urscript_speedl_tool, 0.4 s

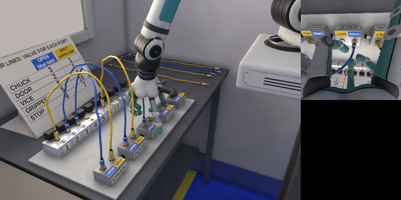R -24 481 807, -8 98 16, -99 -6 -12, 28, tips 0 -22 133, 113 -36 129, 13 18 132, -13 18 132, -113 -37 129. Base. Camera 1442, 0 47 88, 100 1 0

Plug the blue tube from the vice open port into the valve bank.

speedl(in_tool([-0.072, -0.031, -0.051, -0.05, 0.48, 0.02]), a=5)
rq_move(209)
set_thumb([0.000, 0.000, 0.000])
set_index([0.000, 0.000, 0.000])
set_middle([0.000, 0.000, 0.000])
set_ring([0.000, 0.000, 0.000])
set_little([0.000, 0.000, 0.000])
set_base([0.000, 0.000, 0.000])
